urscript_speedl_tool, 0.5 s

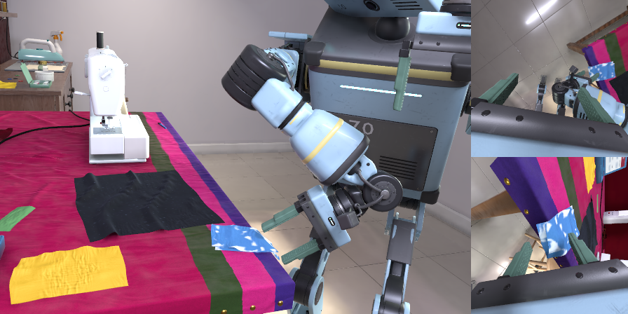R 108 374 691, -82 57 -1, -57 -82 0, 68. L 294 79 556, 0 100 0, -90 0 44, 110. Camera 375, 2 29 96, 100 -7 0

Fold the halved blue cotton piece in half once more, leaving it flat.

speedl(in_tool([-0.001, 0.035, 0.042, 0.01, -0.01, -0.01]), a=5) # right
rq_move(138) # right
speedl(in_tool([0.000, 0.000, 0.000, 0.00, 0.00, 0.00]), a=5) # left
rq_move(0) # left
